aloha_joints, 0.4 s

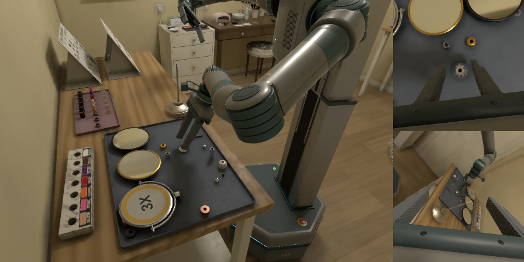R joints 75 86 -84 107 -22 73 -143, 435 -334 307, -10 94 -33, 61 32 72, 128. L joints 72 42 -102 130 -142 88 107, 532 196 52, 45 10 -89, 22 -98 0, 57. Torso joints 743. Base. Camera 561 920 614, -9 -81 -58, -99 11 0
[1.265, 0.733, -1.776, 2.270, -2.478, 1.543, 1.860, 0.45, 1.316, 1.493, -1.467, 1.859, -0.379, 1.275, -2.491, 1.00, 0.743, 0.000, 0.000, 0.000]

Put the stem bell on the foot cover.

[1.224, 0.719, -1.797, 2.233, -2.527, 1.521, 1.873, 0.45, 1.316, 1.493, -1.467, 1.860, -0.379, 1.275, -2.491, 1.00, 0.743, 0.000, 0.000, 0.000]
